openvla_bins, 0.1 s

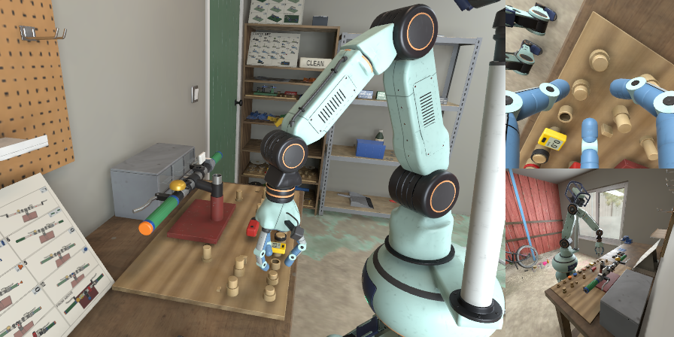R 48 201 722, -5 94 33, -98 -11 15, 46, tips 0 -31 147, 27 16 147, -27 15 147. Base. Camera 1410, 5 -94 -34

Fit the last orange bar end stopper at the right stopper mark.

128 128 128 128 128 128 82 128 128 128 128 128 128 128 128 128 128 114 128
